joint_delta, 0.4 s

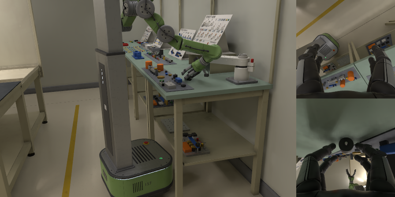R joints 21 -12 38 48 165 138 -93, 348 -144 814, -26 72 -64, -94 -34 0, 48, tips 19 -32 146, 18 32 147, -18 31 146, -18 -31 146. L joints 100 -28 68 76 112 157 -121, 22 538 989, 0 0 -100, 68 73 0, 126, tips 18 74 147, 18 -74 147, -18 -74 147, -18 74 147. Torso joints 807. Base. Camera -547 -1557 1196, 38 88 -30, 91 -41 -4

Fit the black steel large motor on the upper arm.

R499507477523493510498483t500511500i500489500m500489500r500510500 B500500500
